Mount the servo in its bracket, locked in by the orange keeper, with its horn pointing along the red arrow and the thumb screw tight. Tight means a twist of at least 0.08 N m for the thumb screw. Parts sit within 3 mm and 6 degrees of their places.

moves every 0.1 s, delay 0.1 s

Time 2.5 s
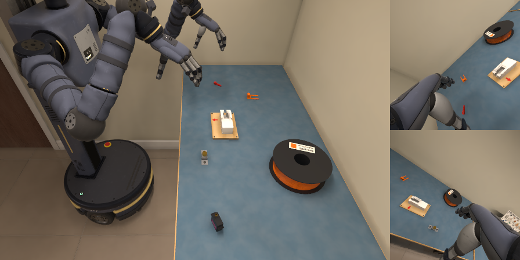C544 R483598407500600500599500487096t515488623i521606624m504606625r487607622l472604602e425607366 L512619503500600500401500513096t515512623i521394624m504394625r487393622l472396602e459631550

hold
B505500500
B517500500
B533500500
B546500500
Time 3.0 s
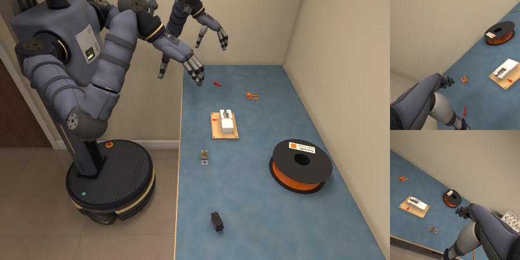C544 R487597406501600500599499487096t515488623i521606624m504606625r487607622l472604602e428607365 L515618502501600500401501513096t515512623i521394624m504394625r487393622l472396602e462631550

B552500500
B550500500
B542500500
B529500500
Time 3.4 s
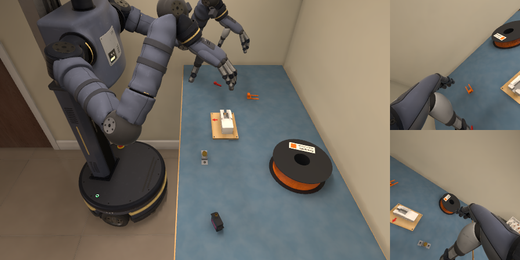C544 R510599403499600500599501487096t515488623i521606624m504606625r487607622l472604602e449607363 L538620499500600500401500513096t515512623i521394624m504394625r487393622l472396602e482631547

B513500500
hold
hold
hold
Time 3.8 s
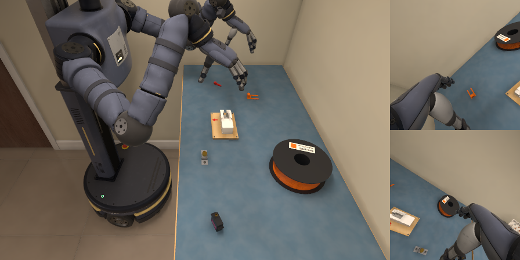C544 R514598403500600500599500487096t515488623i521606624m504606625r487607622l472604602e456607362 L543619499500600500401500513096t515512623i521394624m504394625r487393622l472396602e490631546

hold
hold
R500500500
hold
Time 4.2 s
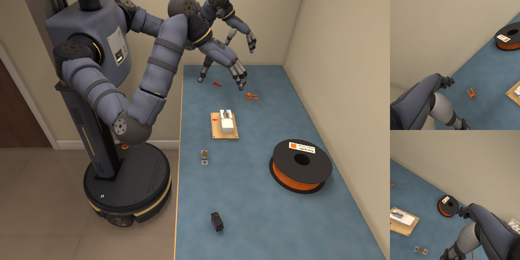C544 R515598403500600500599500487096t515488623i521606624m504606625r487607622l472604602e456607362 L543619498500600500401500513096t515512623i521394624m504394625r487393622l472396602e490631546

hold
hold
hold
Rr500499500
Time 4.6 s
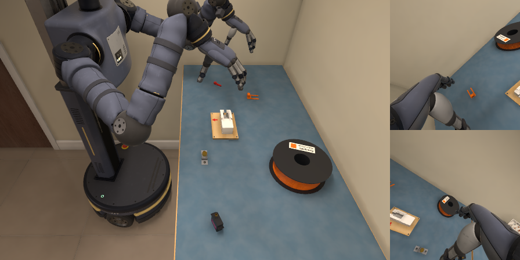C544 R514598403500600500599500487096t515488623i521606624m504606625r487607622l472604602e456607362 L543619498500600500401500513096t515512623i521394624m504394625r487393622l472396602e490631546

Ri501500500m501500500r500480501l501492504
Ri502500500m502500500r501448487l503463506
Ri502500500r502438457l507439486
Rr502459447l506447460
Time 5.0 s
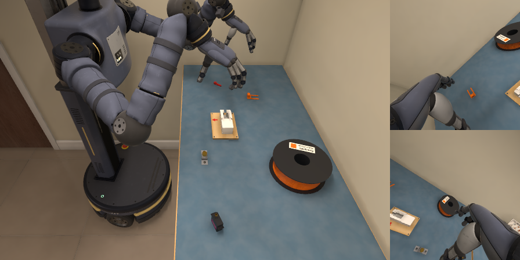C544 R514598403500600500599500487096t515488623i523605624m505606625r488566616l474578609e456607362 L543619499500600500401500513096t515512623i521394624m504394625r487393622l472396602e490631546

Rl504474456
Rr501499488
Rr501500498l500501489
Rr500500498
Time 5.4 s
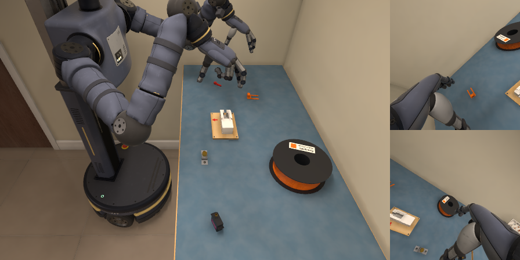C544 R514598403500600500599500487096t515488623i523606624m506606625r490540570l478538564e456607362 L543619499500600500401500513096t515512623i521394624m504394625r487393622l472396602e490631546

Rr500500496l500501497 Li499500500m500507500r500502500
Rr500500498 Li497500500m500533494r500520501l501508504
Rr500500499 Li495500500m501555473r501551487l503537506
Li495500500m502550457r502562457l507561486
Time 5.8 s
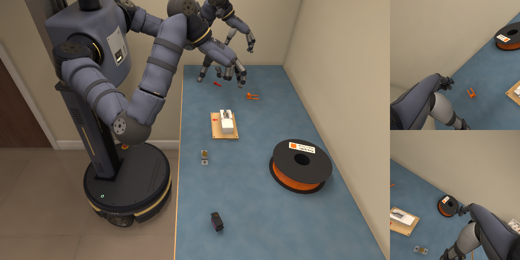C544 R514598403500600500599500487096t515488623i523606624m506606625r490540567l478539560e456607362 L543619498500600500401500513091t515512623i519394624m504417622r488407623l472401605e490631546

Lm502527461r502541448l506553460
Lr502514463l504526456
Lm500503492r501501487l500503474
Lm500500495l500500492
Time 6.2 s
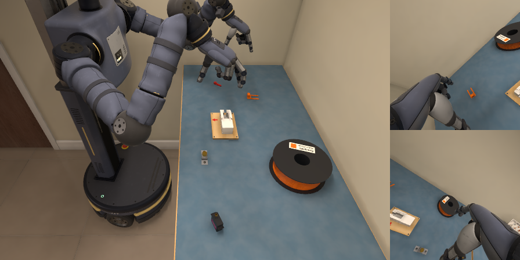C544 R514598403500600500599500487096t515488623i523606624m506606625r490540567l478539560e456607362 L543619499500600500401500513072t515512623i515395624m506456579r490460570l479462567e490631546

Lr500500496l501499495
hold
Rt500502501i500496501m500498500 Lt500498501i500506502
R500504495500499500500t500510501i500486501m500489500e493499494 L501502500500503500500t500489502i500516502l500500499e499499507
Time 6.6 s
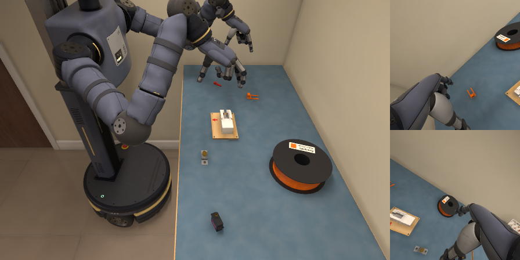C544 R514598403500600500599500487096t515488623i523605624m506606625r490540567l478539560e456607362 L543619498500600500401500513072t515512623i515395624m506456575r490460566l479461560e490631546

R500508489500498500500t500511501i501486501m500488500e484498486 L502506500500507500500t500488501i500516501e498497515
R499513482500497500500t500514501i501489500m500488500e474496479 L505509501500511500500t500487501i500511500e498496520
R498517477500497500500t500512500i500489500m500488500e467495475 L507510500500514500500t500492500i500510499e497496521
R498518475500497500500t500512500i500489500m500488500e465495476 L507511499500516500500i500512500
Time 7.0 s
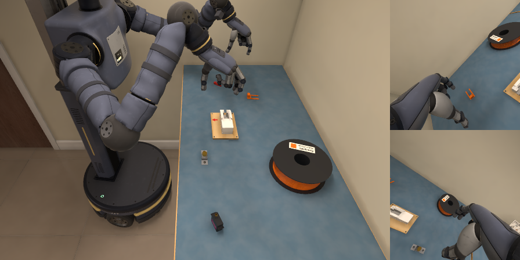C544 R514603397500600500599500490074t515502625i524589626m506592625r490540567l478539560e450606356 L544622499500600500403500526049t515498627i515412626m506456575r490460566l479461560e489630551

R498518475500496500500t500512500i500490500m500488500 L506512499499516500500t500497498i500506500
R499518475501496500500t500505500i500499500m500498500r500500499 L506513500499516500500t500491499i500505500
R499519475501496500500t500499500i500498500m501499500 L507512500500516500500t500489500
R499519475500496499500t500502500i500498500m501497500 L506513500500515500500t500499500
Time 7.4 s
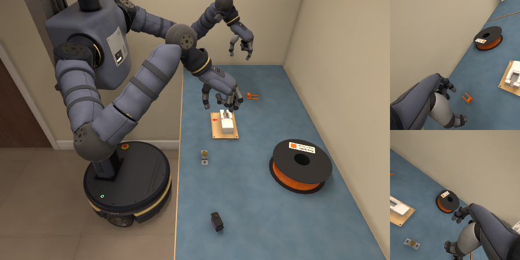C544 R513611386499600500600501496052t515513625i524580626m506582625r490540566l478539560e437607349 L547627498500600500412500548037t515491624i515422625m506456575r490460566l479461560e488631556

R500519475500496499500t500508499i500494499m500494499l501500499 L505513499500515499500t500492500i501512499m500500498r500499499l500500499
R500519476500496500500t500501500i500499500m500498500l501500500 L506513500500516499500t500496500i500501500m500501500r500499500l500500501
R499518476500496500500t500505500i500498500m500497500 L507513501499516500500i500498500l500500501
R499518475500496500500t500499500i500502500m500500501 L506513502499516500500t500499500m500500501r500500501
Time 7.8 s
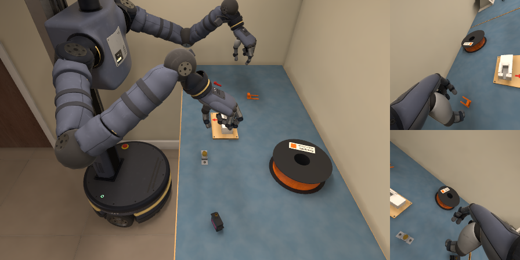C544 R513619376500600500600500502046t515516624i524576625m506578625r490540566l479539559e427609345 L550633498500600501426500567026t515484624i516428625m506457574r490460565l479461560e487633557

R498519476500496500500i500501500 L505513501500515500500
R499520476500497500500m500501500 L505513500500515500500
R500519476500496500500 L505513498500516500500l500500499
R499518475500496500500 L505513498500516500500
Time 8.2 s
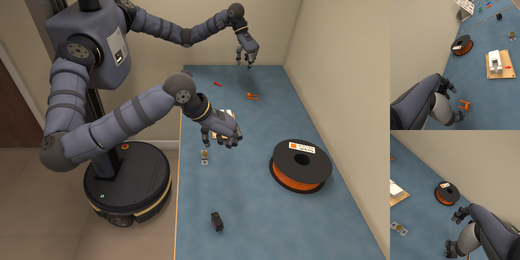C544 R513627365500600500600500507046t515516624i524577625m506577626r490540566l479539559e418609343 L552639498500600500444500583028t515483624i515424625m506457574r490460566l479461560e486633558

R498518474500496500500 L506513499500516500500
R497518474500496500500 L506512499500516500500
R497518475500497500500 L506512498500515500500
R498519475500497499500 L506512499500515500500
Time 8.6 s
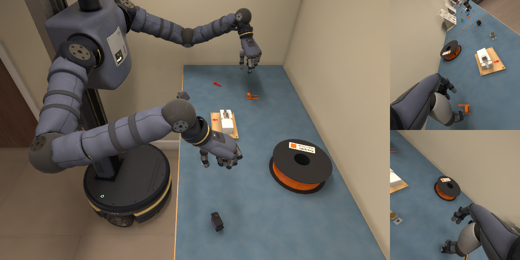C544 R512635354500600500599500514046t515516624i524577625m506578625r490540566l479539559e413609342 L555644497500600500465500594028t515483624i515424625m506457574r490460566l478461559e488632555

R498520475499496499500 L506512500500516500500
R498519475499496500500 L506512500500516500500
R498518476500496500500 L506513499500515500500
R499517477500496500500 L506512500500515500500
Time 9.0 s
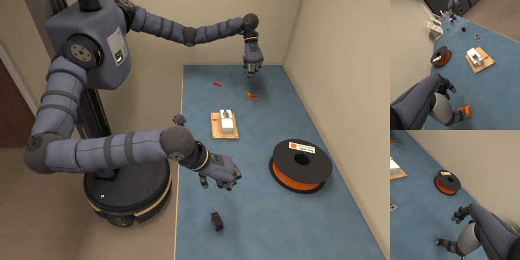C544 R511643343500600500598500519046t515516624i524577625m506578625r490540566l479539559e410609341 L557650497500600500488500599028t515483624i515424625m506457574r490460566l478461559e490629551

R500517479500497500500 L505510500500514500500
R500514483500497500500 L504508500500511500500
R499511488 L503506500500508500500
R499506493500499500500 L502504500500505500500
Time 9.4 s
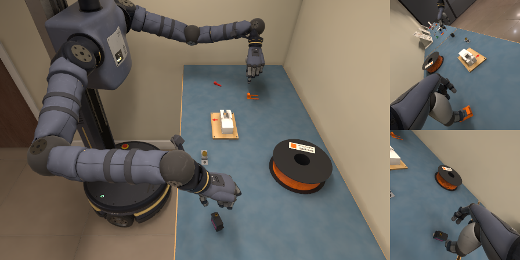C544 R511650334500600500597500524046t515516624i524577625m506578625r490540566l479539559e411611342 L559654497500600500507500600028t515483624i515424625m506457574r490460566l478461559e493624546

R500502498
hold
hold
R501504500500499500500t500502500i500497500m500497500
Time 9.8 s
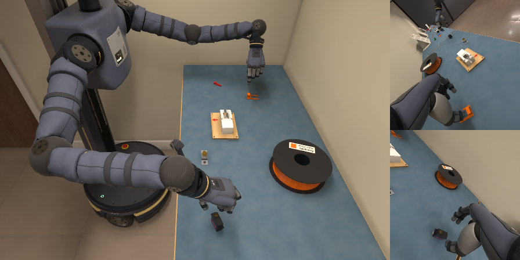C544 R511651333500600500597500525046t515516624i524577625m506578625r490540566l479539559e412612342 L560655497500600500510500599028t515483624i515424625m506457574r490460566l478461559e494623544

R502508499500497500500t500504500i500498500m500498500
R503514499500496500500t501514498i499493499m500494498r500501498l500500498
R503517499500495500500t500502500i500499500m500499500r500501500l500499500
R503519500500495500500t500511498i499493499m500493499r500500499l500500499
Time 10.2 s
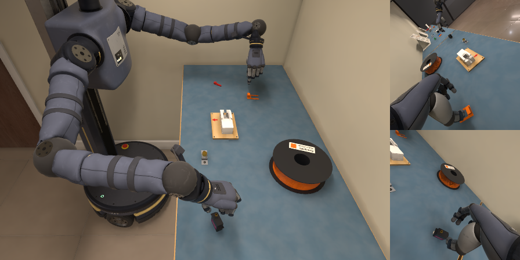C544 R512656333500600500596500529033t516524623i523572625m506573624r490540565l479539559e413614343 L560655497500600500510500600028t515483624i515424625m506457574r490460566l478461559e494623544

R503518499500495500500t499496501i500500501m500499501r500500501l500500501
R502518499500495500500t500505500i500497500m500498500l500501500
R501518499499496500500t500494501i501502500m500502500r500500501l500500501
R501518500
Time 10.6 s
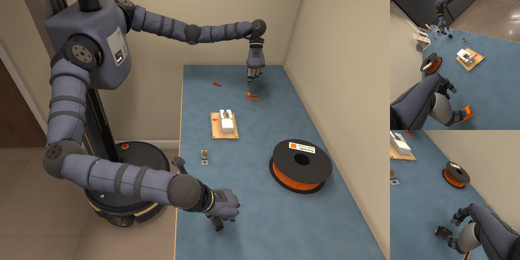C544 R513664333500600500593500536029t515526624i523570625m506571625r490540565l479539559e416618344 L560655497500600500510500600028t515483624i515424625m506457574r490460566l478461559e494623544

R500517500m500501500
R500513501
R499510501
hold
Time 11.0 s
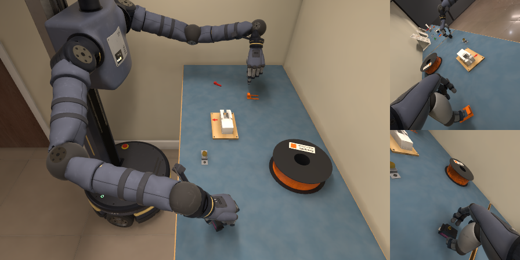C544 R513670333500600500593500537036t515522624i524572625m506572625r490540566l479539560e417620345 L560655497500600500510500600028t515483624i515424625m506457574r490460566l478461559e494623544

R500501500
hold
hold
R500502501t500503500i500497500m500497500
R500504501t500506499i499498500m500498500
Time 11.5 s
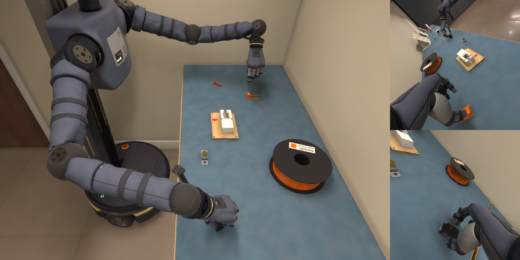C544 R513671333500600500593500537036t515521624i524572625m506572625r490540566l479539560e417621345 L560655497500600500510500600028t515483624i515424625m506457574r490460566l478461559e494623544

Rt500502500i500498500
Rt500507499i499497500m500497500r500500499l500500499
Rt500498500i500501500m500501500r500500501l501500500
Rt500506499i500497499m500497499r500500499l500500499
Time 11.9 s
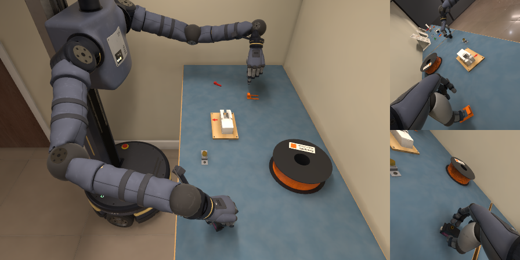C544 R513673333500600500593500537026t515527624i523568625m506569625r490540565l478539559e417621345 L560655497500600500510500600028t515483624i515424625m506457574r490460566l478461559e494623544

Rt500501501i500497501m500497501r500500501l500500501
Ri500497501
Rt500501501i500497501m500496501
R500500500t500504500i500494500m500494500
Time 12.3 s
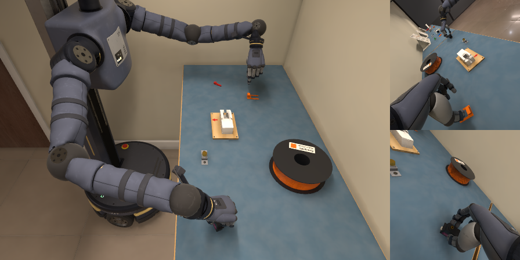C544 R513672333500600500593500537023t515529624i523566626m506566626r490540566l478539560e417621345 L560655497500600500510500600028t515483624i515424625m506457574r490460566l478461559e494623544

Ri500493500m500494500
Rt499500500i500493500m500497500
Rt500505499i500497499m500497499r500500499l500500499
Rt501515496i499494497m499494497r500500497l501500498
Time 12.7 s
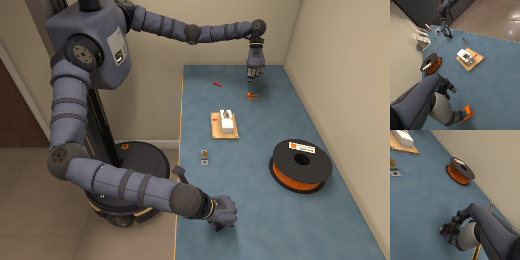C544 R513672333500600500593500537018t515529625i524560627m506562626r490540566l478539560e417621345 L560655497500600500510500600028t515483624i515424625m506457574r490460566l478461559e494623544

Rt503524492i498492496m499491495l501500497
Rt503524491i498490496m499490495r500500497
Rt502524491i498488496m500489495r500500497l501500497
Rt502523492r500500497
